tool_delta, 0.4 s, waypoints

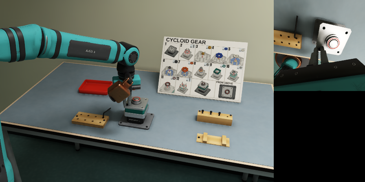R -47 639 1029, -1 100 0, 99 1 17, 9. Camera 749, 0 49 87, 100 1 0

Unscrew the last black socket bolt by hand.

R500499500499499389492
